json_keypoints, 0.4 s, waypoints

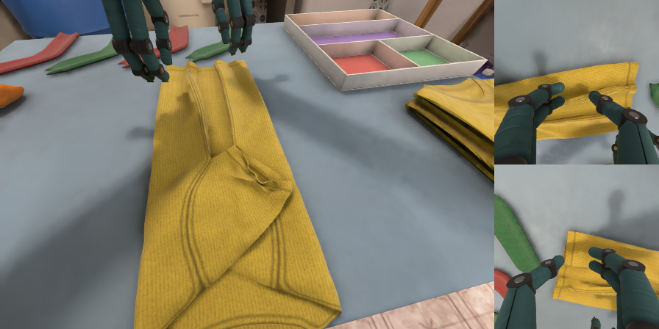R 592 -66 65, -1 0 -100, -95 -31 1, 36, tips 0 -27 146, 12 26 147, -12 26 147. L 494 62 75, -1 0 -100, 97 -23 -1, 36, tips 0 27 146, 12 -26 147, -12 -26 147. Base. Head -11 54. Camera 179 -14 208, 57 -12 -81, -20 -98 0
{"right": {"points": [592.5, -65.4, 184.8, 618.4, -57.2, 64.7, 565.1, -74.4, 65.0], "thumb": [0.0, -27.1, 145.9], "index": [11.5, 25.8, 146.9], "middle": [-11.5, 26.1, 147.0]}, "left": {"points": [495.3, 61.5, 195.3, 520.9, 55.4, 74.9, 466.6, 68.3, 75.7], "thumb": [0.0, 27.1, 145.5], "index": [11.5, -25.8, 147.0], "middle": [-11.5, -25.7, 146.6]}, "base": [0.0, 0.0, 0.000], "head": [-0.200, 0.949]}

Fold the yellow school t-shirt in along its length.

{"right": {"points": [593.9, -70.4, 175.3, 619.3, -69.9, 54.7, 563.3, -69.8, 56.0], "thumb": [0.0, -27.3, 145.9], "index": [11.5, 26.0, 146.9], "middle": [-11.5, 26.2, 146.9]}, "left": {"points": [595.3, 56.7, 176.8, 621.3, 56.3, 56.4, 565.4, 56.6, 57.3], "thumb": [0.0, 27.3, 145.5], "index": [11.5, -25.9, 147.0], "middle": [-11.5, -25.8, 146.6]}}
